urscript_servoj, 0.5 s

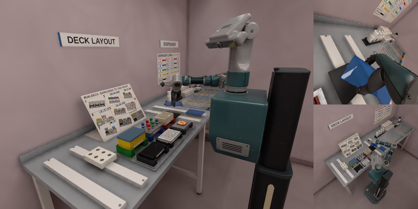R joints 104 74 -100 105 56 -90 89, 528 -435 112, 2 -1 -100, 51 -86 2, 80, tips 15 -2 124, 24 93 125, 6 94 125, -10 42 56, -22 42 51. Torso joints 592. Base. Camera -23 642 489, 52 -80 -30, -84 -54 -4
servoj([1.8103, 1.2995, -1.7539, 1.8244, 0.9711, -1.5766, 1.5456])
rq_move(43)
set_thumb([0.015, -0.002, 0.124])
set_index([0.024, 0.093, 0.125])
set_middle([0.006, 0.094, 0.125])
set_ring([-0.010, 0.042, 0.056])
set_little([-0.022, 0.042, 0.051])
set_torso([0.592])
set_base([0.000, 0.000, 0.0000])

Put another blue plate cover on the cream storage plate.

servoj([1.8312, 1.3487, -1.7310, 2.1131, 1.0381, -1.3232, 1.2223])
rq_move(82)
set_thumb([0.016, 0.022, 0.125])
set_index([0.023, 0.081, 0.126])
set_middle([0.006, 0.083, 0.124])
set_torso([0.593])
set_base([0.000, 0.000, -0.0001])
